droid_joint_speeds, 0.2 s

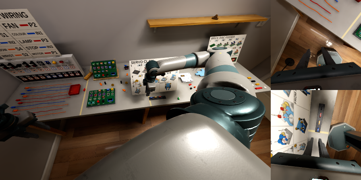R joints 59 70 -82 133 68 -82 0, 403 -343 89, 1 0 -100, -90 44 0, 22. L joints 98 61 -119 118 -97 69 73, 504 354 127, 0 0 -100, 27 -96 0, 50. Torso joints 780. Base. Head -33 54. Camera 116 -40 695, 49 -32 -81, -55 -84 0

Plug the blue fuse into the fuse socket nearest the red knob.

[-0.19, 0.24, -0.06, -0.03, -0.15, 0.27, -0.17, 0.83, 0.00, -0.01, 0.00, -0.02, 0.01, 0.00, -0.01, 0.61, 0.000, 0.000, 0.000, 0.00, 0.00, 0.00]
